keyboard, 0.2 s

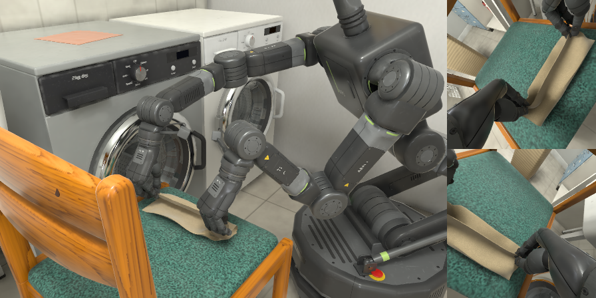R -182 542 799, 16 96 23, -53 28 -80, 0, tips 15 39 125, 23 49 125, 5 50 127, -13 47 122, -27 49 110. L -2 541 672, 24 96 15, 83 -28 49, 0, tips 15 -41 126, 24 -51 126, 5 -49 126, -12 -47 121, -28 -49 109. Camera 1065, 0 46 89, 100 -1 0

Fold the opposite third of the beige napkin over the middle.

R> a2 f5 s2 L> a2 f4 s3
